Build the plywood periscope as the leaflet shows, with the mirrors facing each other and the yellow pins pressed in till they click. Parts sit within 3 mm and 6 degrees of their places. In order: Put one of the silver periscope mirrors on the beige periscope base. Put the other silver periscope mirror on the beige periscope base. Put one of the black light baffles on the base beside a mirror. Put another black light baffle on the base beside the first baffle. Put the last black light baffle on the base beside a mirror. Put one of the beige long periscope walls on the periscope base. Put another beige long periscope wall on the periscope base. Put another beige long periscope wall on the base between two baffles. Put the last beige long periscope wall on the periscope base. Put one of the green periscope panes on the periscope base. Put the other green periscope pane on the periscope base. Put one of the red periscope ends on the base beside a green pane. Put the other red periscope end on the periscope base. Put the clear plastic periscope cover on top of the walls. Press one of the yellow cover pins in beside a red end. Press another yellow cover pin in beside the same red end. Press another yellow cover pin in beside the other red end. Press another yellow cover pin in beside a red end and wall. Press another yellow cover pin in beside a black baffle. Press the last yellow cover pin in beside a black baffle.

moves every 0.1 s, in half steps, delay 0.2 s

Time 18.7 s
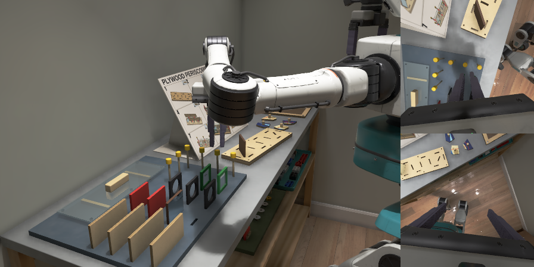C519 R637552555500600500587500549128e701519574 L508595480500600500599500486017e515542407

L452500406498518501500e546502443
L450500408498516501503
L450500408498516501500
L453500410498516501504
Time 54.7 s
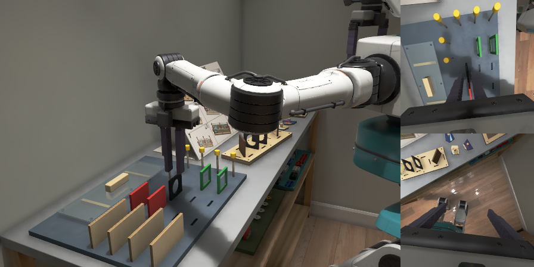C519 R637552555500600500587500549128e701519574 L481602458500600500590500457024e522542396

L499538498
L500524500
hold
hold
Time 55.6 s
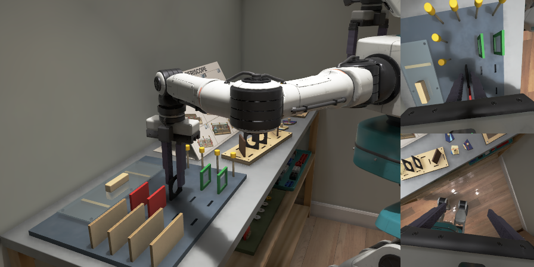C519 R637552555500600500587500549128e701519574 L481611458500600500590500457024e522542395

hold
hold
hold
L500476500
L500448500
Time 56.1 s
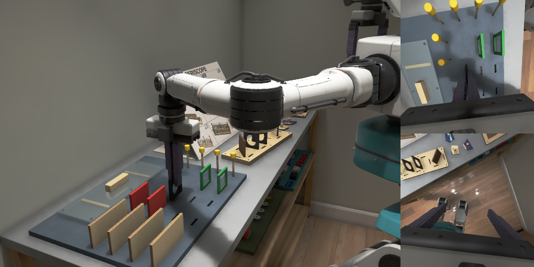C519 R637552555500600500587500549128e701519574 L481611458500600500590500457006e522542395

L500426500
L503416503
L513416515500494500500
L524426533500488500500
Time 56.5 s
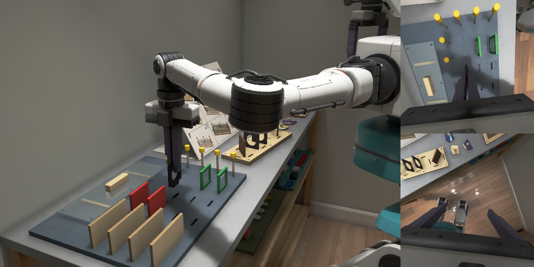C519 R637552555500600500587500549128e701519574 L481601458499600500590501457006e522541395

L543454556499480498500
L558482579499470498500
L565496589500466500500
L567500589500466500500
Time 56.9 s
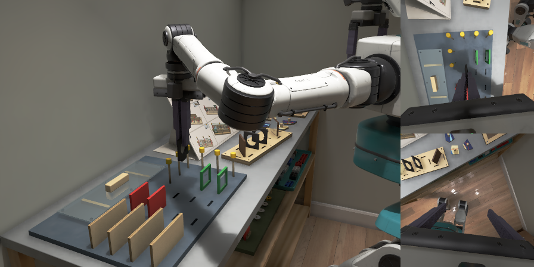C519 R637552555500600500587500549128e701519574 L488586467500600500595500468006e519541401

L567502589501466498500e471498565
L567502589501466498500e473494570
Re502498499 L567500589502466499500e474492576
L567500589500466500500
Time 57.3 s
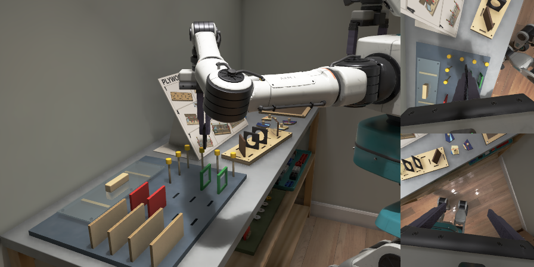C519 R637552555500600500587500549128e701519574 L503586486500600500600500493006e512542414

L565498589502466499500
L565500589502466499500
L565502589502466499500
L567502589502466499500e502492601
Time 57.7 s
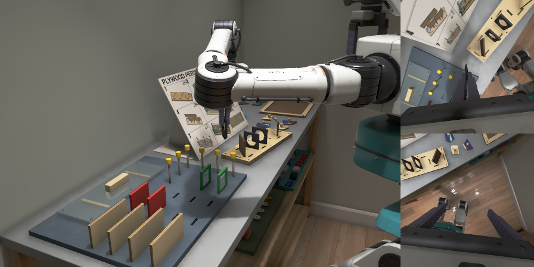C519 R637552555500600500587500549128e701519574 L515586503500600499599500516006e507540433

L567500589502466499500e510484599
L565498589502466499500
L565500589502466499500e524484597
L567500589502466499500e531474591
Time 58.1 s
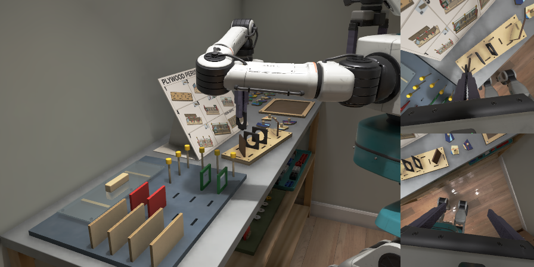C519 R637552555500600500587500549128e701518574 L530586523500600499592500540006e507539455

L567500589502466499500e539474591
L565500587502466499500
L561500582502468501500
L555502574502472501500
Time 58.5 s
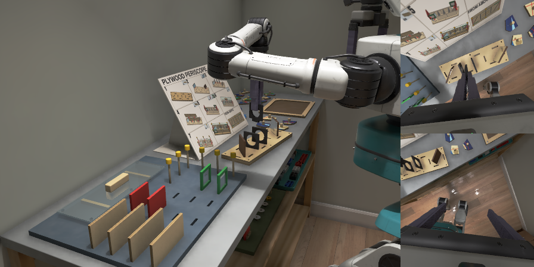C519 R637552555500600500587500549128e701519574 L547586545500600499576500565006e514534476

L544514558502478499500
L528526540502486499500
L514528521502492499500
L506522507
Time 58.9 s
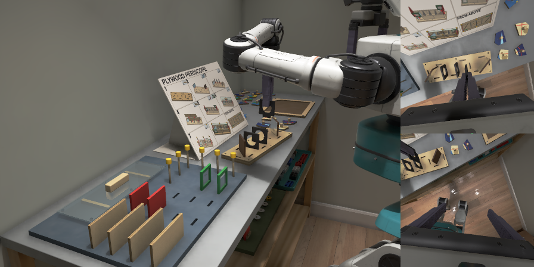C519 R637552555500600500587500549128e701519574 L557587558500600499563501578006e524533492

L501514502
hold
hold
hold
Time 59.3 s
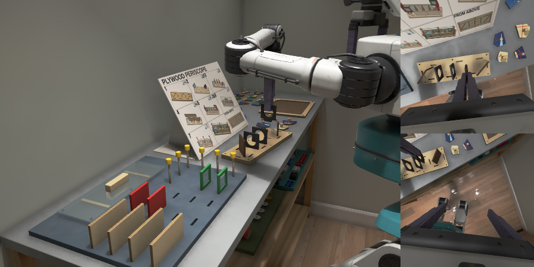C519 R637552555500600500587500549128e701519574 L559592561500600500560500580006e526535494

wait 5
L500524500
L500548500
L499564498
L498566501500500500500
L500552500
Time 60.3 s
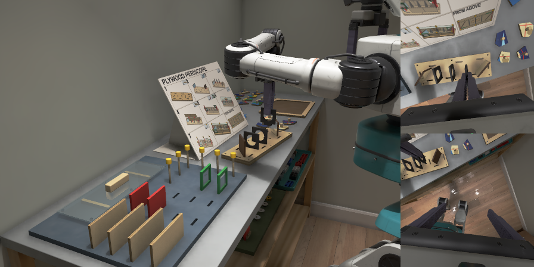C519 R637552555500600500587500549128e701519574 L559596561500600500560500580006e525538494

L500530500
L500520500
L500518500
L500514500
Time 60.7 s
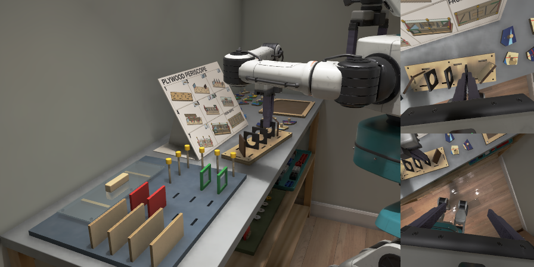C519 R637552555500600500587500549128e701519574 L559608561500600500560500580006e525543494

hold
hold
L500504500500500500514
L500504500500500500508
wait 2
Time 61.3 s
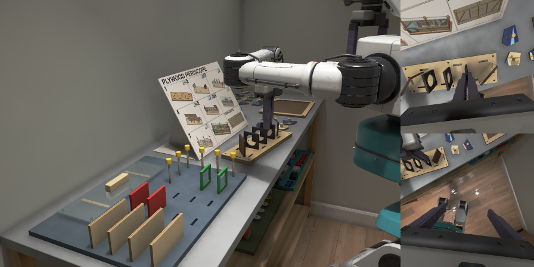C519 R637552555500600500587500549128e701519574 L559610561500600500560500580006e525544494

L500500500
hold
hold
hold
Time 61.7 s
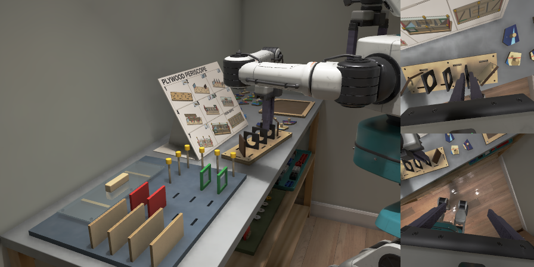C519 R637552555500600500587500549128e701519574 L559611561500600500560500580014e525544494

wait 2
L500478500
L499452498
L495434491500502500500
L489430478500506500500
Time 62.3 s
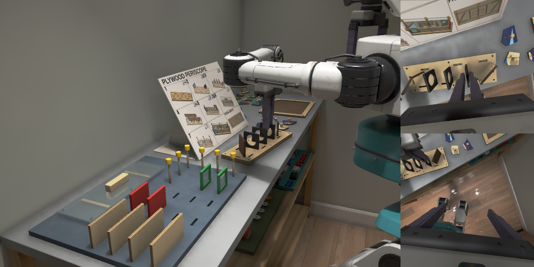C519 R637552555500600500587500549128e701519574 L559609561500600500560500580014e525543494

L474450447500514500500
L461476416498520501504
L453494401498524501500
L452500399498526499500
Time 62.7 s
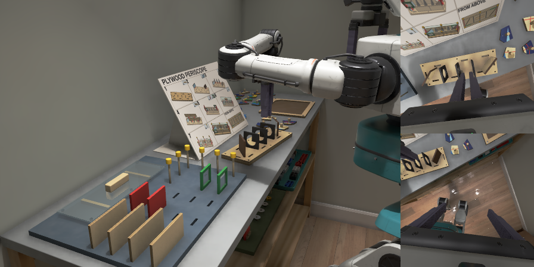C519 R637552555500600500587500549128e701519574 L555595553500600500566500575014e521537489

L452502399498526499500
L452502399498524501500
L452502397498524501500
L452502397498526499500
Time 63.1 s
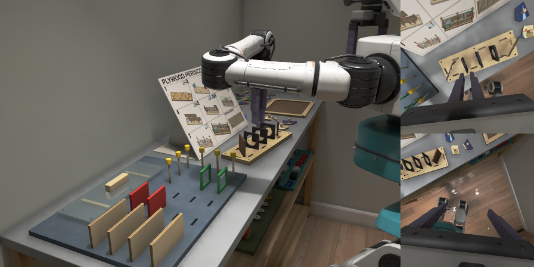C519 R637552555500600500587500549128e701519574 L544595531500600501579500561018e510539468

L452500397498526499500
L450500398498526501500
L450502400498526501500
L452502399498524499504
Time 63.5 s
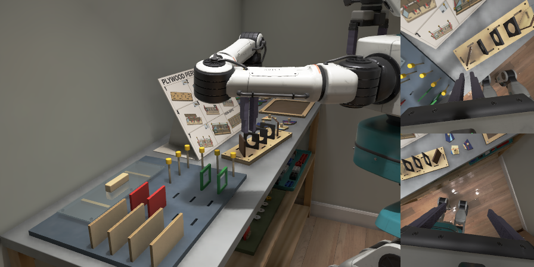C519 R637552555500600500587500549128e701519574 L533595509500600501589500545018e506540443

L452500399498524499500
L452500399498524501500
L452500399498526501500
L452500399498526501500
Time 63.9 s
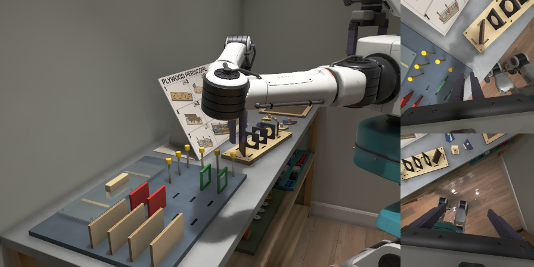C519 R637552555500600500587500549128e701519574 L523595487500600501596500527022e511542417

Re498500501 L452500399498526501500e560512412
L452500399498526501500
L450500400498524501500
L452502399498524501500
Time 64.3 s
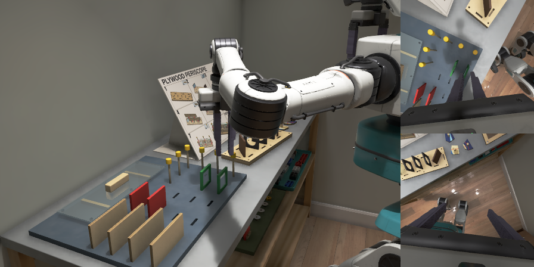C519 R637552555500600500587500549128e701519574 L512595465500600501600500508022e523543394

Re500500500 L453500401498526501500e564484448
L450500400498526501504e559470458
L450500400498526501500
L452500399501526502500
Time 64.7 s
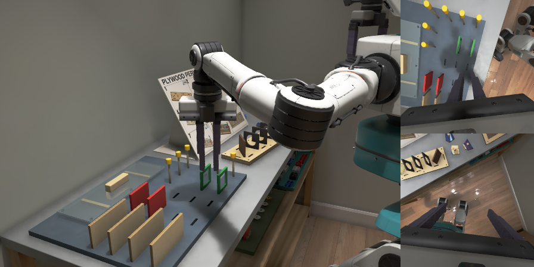C519 R637552555500600500587500549128e701519575 L502595443500600500599500490022e537543381

L453500401501526502500e538478481
L453500401498524501500e531476485
L454500407498524501500
L460506418499522502500
